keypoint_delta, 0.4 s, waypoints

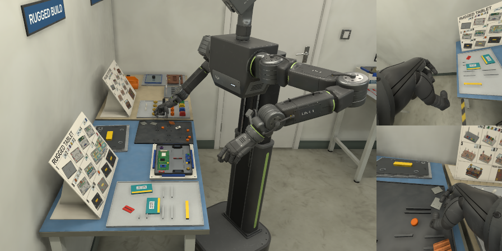R -145 827 1694, -18 86 -48, -94 0 35, 16, tips 14 19 91, 14 59 92, 5 36 62, -8 34 55, -18 33 50. L 154 568 862, -17 95 26, 84 0 54, 30, tips 13 -10 91, 13 -69 92, 5 -37 62, -8 -33 56, -18 -32 49. Base. Camera 875, 1 46 89, 100 -3 0

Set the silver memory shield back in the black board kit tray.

R502508503496500500497500502t500501500i499500499m500499499r500500500l500500499 L500500500504500502496500497t501500500m500500500r500500500l500500499 B500500500
